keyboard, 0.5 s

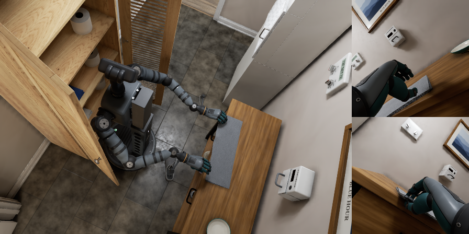R 539 1581 653, 76 59 -28, 55 -81 -20, 11, tips 15 33 125, 22 59 126, 4 59 126, -13 57 122, -28 58 110. L 376 1523 283, 69 67 -29, -61 75 26, 31, tips 15 -24 124, 21 -70 126, 4 -70 125, -13 -71 122, -28 -72 109. Camera 2402, 12 92 38, 99 -13 0

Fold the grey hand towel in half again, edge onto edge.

R> r3 x11 thumb 0 1 0 index 0 -4 1 middle 1 -8 0 ring 0 -8 -1 little 0 -7 -1
